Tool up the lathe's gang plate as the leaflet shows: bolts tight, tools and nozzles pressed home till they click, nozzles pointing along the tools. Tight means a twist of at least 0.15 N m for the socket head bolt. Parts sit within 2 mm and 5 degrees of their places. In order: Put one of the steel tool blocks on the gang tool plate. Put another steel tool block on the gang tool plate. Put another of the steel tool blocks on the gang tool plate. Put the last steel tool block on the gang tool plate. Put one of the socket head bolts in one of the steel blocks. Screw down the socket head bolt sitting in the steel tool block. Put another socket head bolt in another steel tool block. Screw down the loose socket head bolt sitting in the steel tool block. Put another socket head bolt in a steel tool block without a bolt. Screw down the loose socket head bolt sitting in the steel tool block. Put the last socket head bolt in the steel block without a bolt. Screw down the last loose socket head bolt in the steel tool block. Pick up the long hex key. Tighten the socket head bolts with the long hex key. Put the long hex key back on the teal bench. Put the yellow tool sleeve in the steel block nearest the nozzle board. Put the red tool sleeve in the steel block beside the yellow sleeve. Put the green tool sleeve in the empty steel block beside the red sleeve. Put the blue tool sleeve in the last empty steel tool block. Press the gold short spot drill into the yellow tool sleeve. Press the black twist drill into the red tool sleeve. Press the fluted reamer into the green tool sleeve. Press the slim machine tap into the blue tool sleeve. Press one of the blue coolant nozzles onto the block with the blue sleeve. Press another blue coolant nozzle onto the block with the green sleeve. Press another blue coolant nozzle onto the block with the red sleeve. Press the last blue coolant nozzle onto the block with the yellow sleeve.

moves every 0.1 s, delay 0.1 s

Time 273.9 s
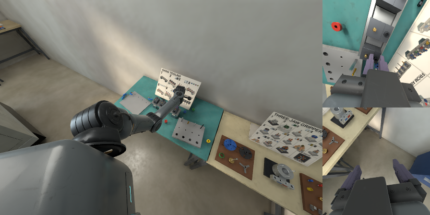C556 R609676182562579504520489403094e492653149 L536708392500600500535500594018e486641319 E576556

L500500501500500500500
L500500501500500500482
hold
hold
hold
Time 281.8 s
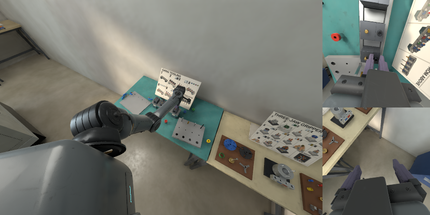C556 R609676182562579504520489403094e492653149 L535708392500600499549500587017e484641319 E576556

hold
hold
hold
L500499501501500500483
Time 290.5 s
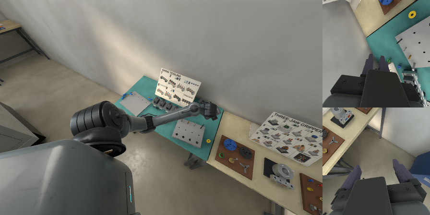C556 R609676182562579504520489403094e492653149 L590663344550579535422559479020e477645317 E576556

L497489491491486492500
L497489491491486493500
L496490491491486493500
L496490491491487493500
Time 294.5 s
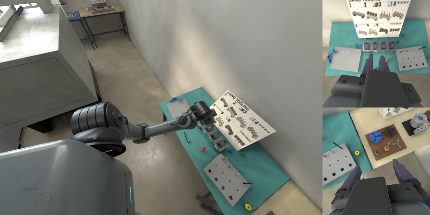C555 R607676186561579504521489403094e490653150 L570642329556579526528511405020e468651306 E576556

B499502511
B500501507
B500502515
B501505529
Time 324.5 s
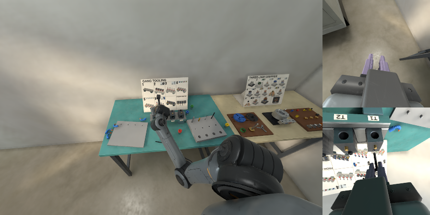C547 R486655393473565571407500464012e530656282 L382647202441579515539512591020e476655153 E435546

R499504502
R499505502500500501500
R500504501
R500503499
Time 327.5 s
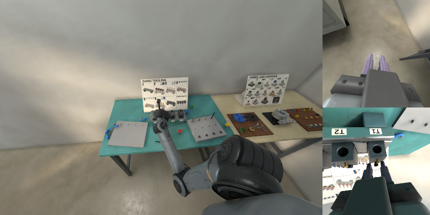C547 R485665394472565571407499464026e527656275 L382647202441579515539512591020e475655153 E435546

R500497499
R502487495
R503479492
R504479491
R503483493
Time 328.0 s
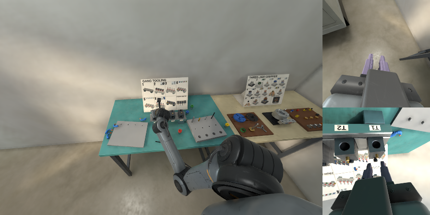C547 R486659391472564571407499464026e529656276 L382647202441579515539512591020e476655153 E435546

R501491496
R500498499
hold
hold
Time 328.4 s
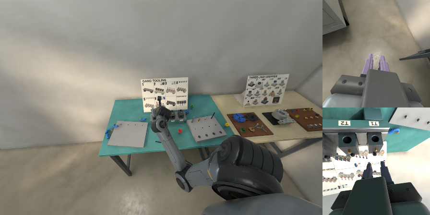C547 R487655389472564571407499464026e531656279 L382647202441579515539512591020e475655153 E435546

R500499501 L500499500
R500496500e503497503 L500496500e500496500
R500491500e504491502 L500491500e500490500
R500485500e501484500 L500485500e500484500
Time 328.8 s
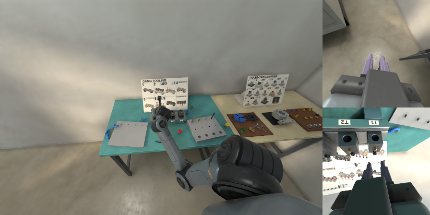C547 R487654390473564571406499465026e531656280 L382646202441579515539512591020e475655153 E435546

R500480500e500480501 L500480500e499480500
R499476500e501479505 L499476500e497479500
R500475500e501480506 L500475500e497479501
R500478500e501480504 L500477500e498480501
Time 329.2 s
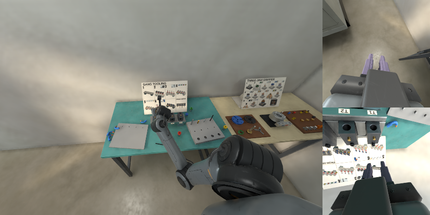C547 R485650390473565571406500465026e529655281 L379642204441579516539512591020e471653154 E435546

R500480500e500480502 L500480500e499480500
R500482500e499480499 L500482500e501480500
R500481500e499480499 L500481500e501480500
R500480500e500480500 L500480500e500480500
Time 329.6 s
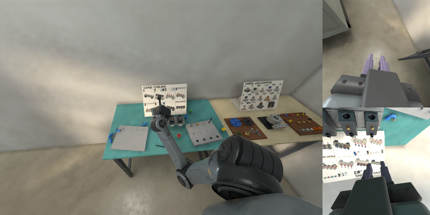C546 R488650390473565571406499465026e534655282 L383642203441579515539512591020e475653154 E435546

R500479500e501480501 L500479500e500480500
R500481500e500480499 L500481500e501480500
R500482500e499480498 L500481500e501480500
R500480499e500480501 L500480500e500480500
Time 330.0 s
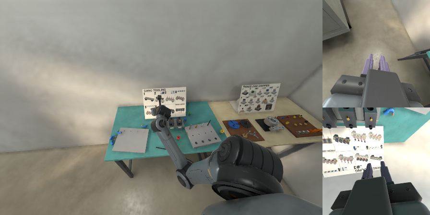C546 R486651391472565571407499463026e533655283 L383643202440579515538512592020e476654154 E435546

R500479500e500480501 L500480501e500480500
R500481500e499480499 L500481501e500480500
R500482500e499480499 L500481500e500480500
R500480500e500480501 L500480499e500480500
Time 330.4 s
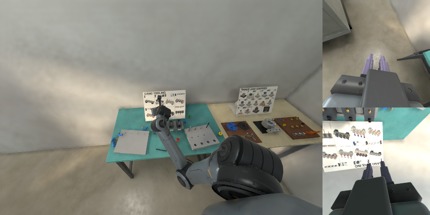C546 R490650390473565571406499465026e535655282 L385642203441579515539511591020e477653154 E435546

R500481500e500480499 L500482500e502481500
R500486500e498480493 L500487500e505481500
R500494500e498487494 L500493500e503488500
hold
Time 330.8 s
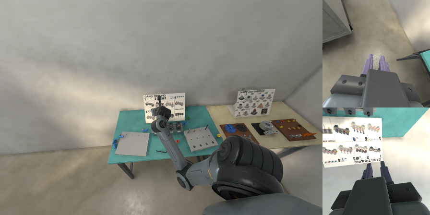C547 R490650389473565571406499465026e535652280 L385641202441579515539512591020e478651153 E435546

hold
hold
hold
hold
B502501501
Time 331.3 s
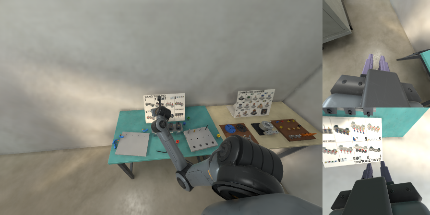C547 R490651389473565571406500465026e534652279 L385642202441579515539511591020e478651153 E435546

B508504503
B513507506
B511506505
hold
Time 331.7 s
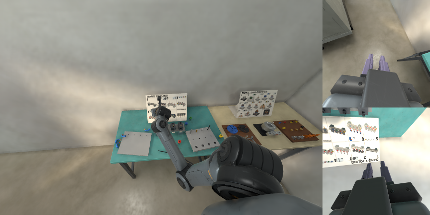C547 R486654391473564571406499465026e532656280 L380646204441579516539512591020e474655154 E435546

hold
hold
hold
hold
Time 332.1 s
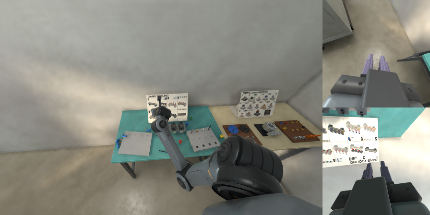C547 R488654391473565572406500465026e532656280 L382646205441579516540511591020e474655154 E435546

hold
R501512502495494493515 L500513500
R502525504491488486500 L500527500
R504532506488484482500 L501539501
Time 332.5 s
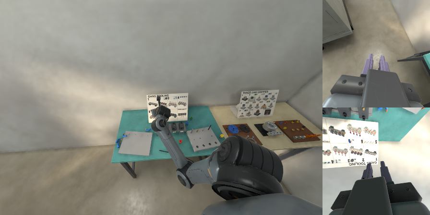C546 R488657392473570566409504458026e535655284 L384649204441579515539512591020e479654155 E435546

R504537505485481480500 L500546500
R505538505484479480500 L500550500
R505538505483478482500 L500548500
R505538504482477483500 L500537499
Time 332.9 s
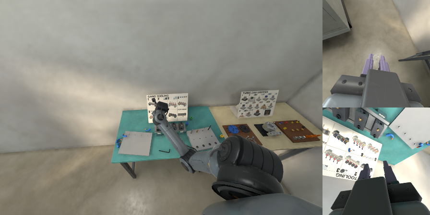C547 R490675394482589542428517432041e539654298 L381671205441579516540511591020e487658156 E435546

R505537504482477485500 L500524499
R505536505482476486500 L500512500
R505535504483477488500 L499504500
R504528503488484492500
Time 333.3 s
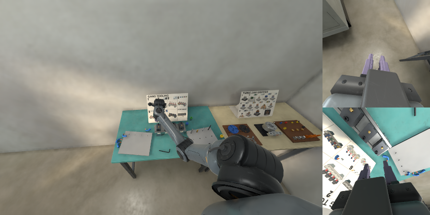C547 R493691396495599510461507408041e534648310 L381680205441579516540512591020e493659158 E435546

R502521501494492496500
R501514500498497498500
R500507500499499499500
hold
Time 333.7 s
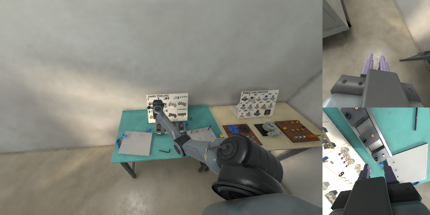C547 R493700396500600500473500404041e531644315 L381680205441579516540512591020e493659159 E435546

R501501501
hold
R500500500
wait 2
R499508499500500500486
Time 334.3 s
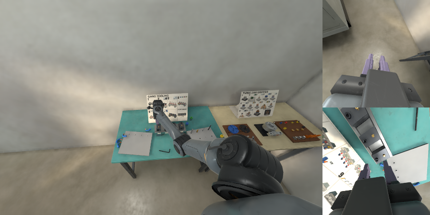C547 R493700396500600500473500404041e530644316 L381680205441579516540512591020e493659159 E435546

R499515499
R499517499
R500516500
R500514500
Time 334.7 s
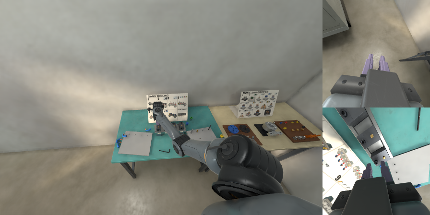C547 R493705396500600500473500404027e529644315 L381680205441579516540512591020e493659159 E435546

R500511499
R500507500
R500504500
hold
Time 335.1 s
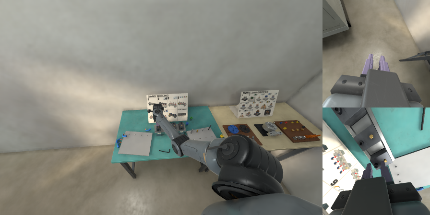C547 R493710396500600500473500404027e528643315 L381680205441579516540512591020e493659159 E435546

hold
hold
R500500500500500500473
hold
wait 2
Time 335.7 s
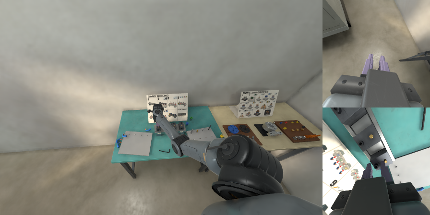C547 R493711396500600500473500404026e528643315 L381680205441579516540512591020e493659159 E435546

hold
hold
R500500500500511500500e501501499
R500500500500530501500
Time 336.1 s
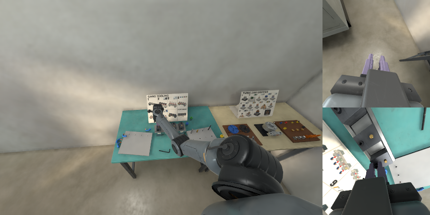C547 R493711396500600500473500404012e528643315 L381680205441579516540512591020e493659159 E435546

R500500500500542501500
R500500499500546500500 L500500500
R500500499500547500500
R500500499500547500500
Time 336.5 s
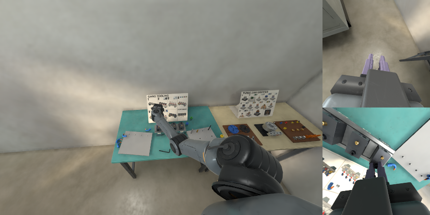C547 R493711396500600501425500433012e524642316 L381680205441579516540512591020e493659159 E435546

R499500499500547501500
R499500499500547501500
R499500499499547501500e478479510
R499500499499547501500e475474512
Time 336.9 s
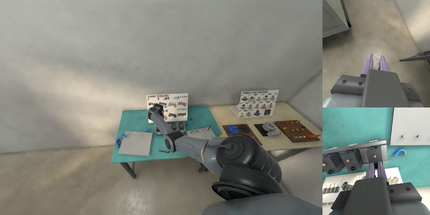C547 R493711396500600501400500499012e517636318 L381680205441579516540512591020e493659158 E435546

R499500498499536500514
R499500498500516500506
R498500498500504500500
hold
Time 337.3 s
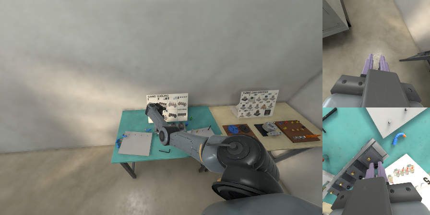C547 R494711396500600501412500548012e510629322 L381680205441579516540511591020e493659158 E435546

hold
R500499500
R501499501500496500500
R500500501500489500500
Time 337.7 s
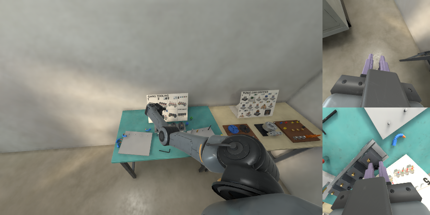C547 R493711396500600500412500548018e510629322 L381680205441579516540512591020e493659159 E435546

R500501500500476500500
R500500500500460500500
R500500500500451500500
R500500500500448500500
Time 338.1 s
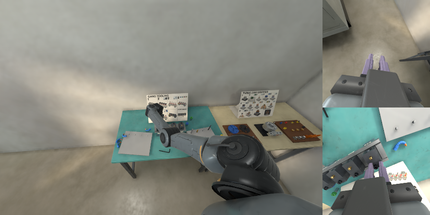C547 R493711396500600500401500513018e512631321 L381680205441579516540512591020e493659159 E435546

R500500500499448500500
R500500500499448500500e519515493
R500500500500448501500
R501501500500448501500
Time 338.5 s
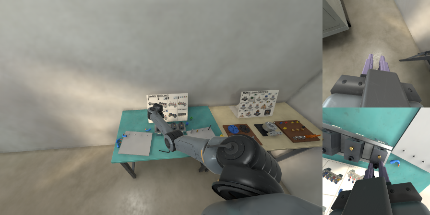C547 R493711396500600500422500437018e519637318 L381680205441579516540511591020e493658159 E435546

R500500500500448500500
R500499501500448500500
R500500500500448501500
R500500500500448501500
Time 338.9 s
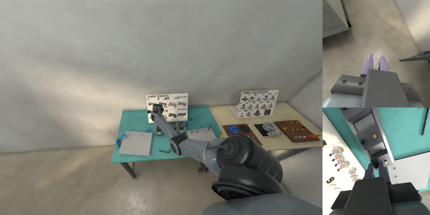C547 R493711396501600500492500400018e526642316 L381680205441579516540512591020e493659159 E435546

R499500500500448500500
R500500500500449500500
R500500500499448500500
R500501500499448500500
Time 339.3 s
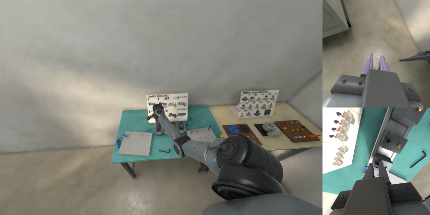C547 R493711396500600500567500425018e530645314 L381680205441579516540511591020e493659159 E435546

R500500501500448501500
R500500501500448501500
R500500500500449500500
R500500500500448500500
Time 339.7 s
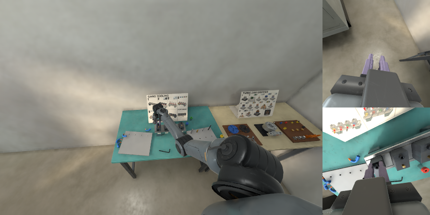C547 R493711396500600500600500497018e533645316 L381680205441579516540512591020e493659159 E435546

R500500500500448500500
R500500500500448500500e506492514
R500500500500448500500
R500499501499448500500
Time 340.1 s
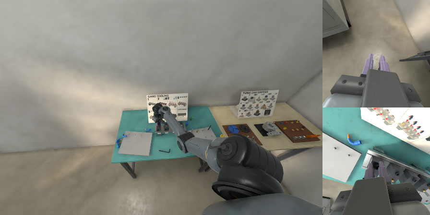C547 R493711396500600501571500570018e536643320 L381680205441579516540512591020e493658159 E435546

R499500500499448500500
R500500500500449500500
R501500500500448500500
R500500500500448500500
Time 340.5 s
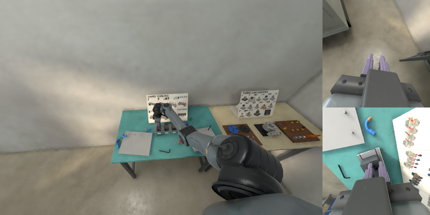C547 R493711396500600501499499600018e538638327 L381680205441579516540512591020e493659159 E435546

R499499500500448500500
R500500500499448499500
R500500500499460500500
R500499500500482500500
